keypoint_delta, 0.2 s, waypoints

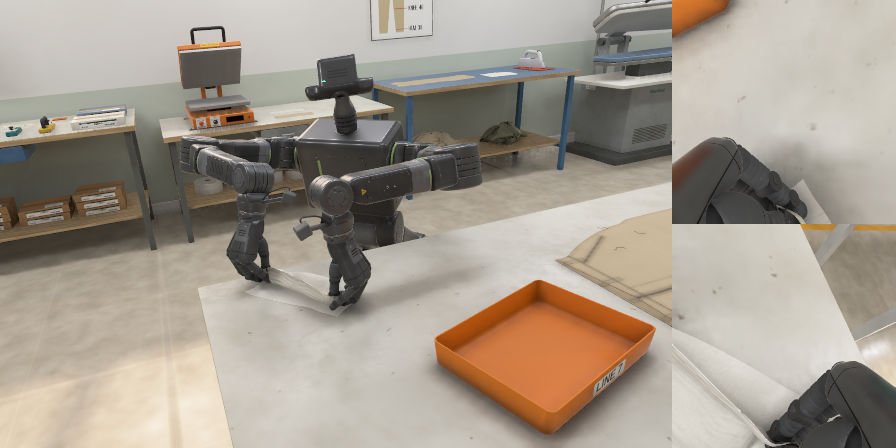R -193 536 978, 23 94 26, -50 34 -79, 0, tips 15 43 124, 23 50 126, 6 47 126, -13 47 122, -28 49 109. L -37 536 865, -40 88 25, -74 -47 47, 0, tips 16 -47 125, 25 -54 127, 4 -51 126, -13 -47 121, -28 -48 109. Camera 1407, -2 39 92, 100 6 0

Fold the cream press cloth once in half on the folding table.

R500500499t504529485i496483492m499492495l500500500 L500500500501499500501499500t503468484i493521491m501509495r500500500l500500500
